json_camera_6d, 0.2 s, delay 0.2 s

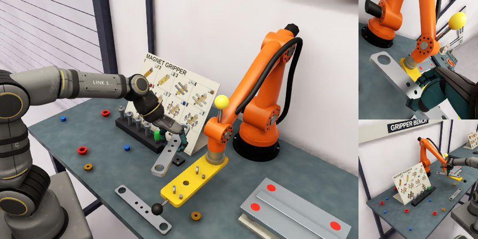R -19 80 866, -1 80 59, 94 21 -26, 33, tips 12 16 104, 18 61 105, 4 61 105. Base. Camera 782, 1 -80 -60
{"arm": {"position": [-0.019, 0.080, 0.866], "rotation": [0.333, -0.558, 0.760, 0.943, 0.206, -0.262], "gripper": 0.033, "thumb": [0.012, 0.016, 0.104], "index": [0.018, 0.061, 0.105], "middle": [0.004, 0.061, 0.105]}, "base": [0.000, 0.000, 0.000]}

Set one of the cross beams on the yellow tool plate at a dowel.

{"arm": {"position": [-0.015, 0.077, 0.856], "rotation": [0.163, -0.584, 0.795, 0.987, 0.106, -0.124], "gripper": 0.018, "thumb": [0.014, 0.034, 0.100], "index": [0.017, 0.051, 0.103], "middle": [0.004, 0.055, 0.103]}, "base": [0.000, 0.000, 0.000]}
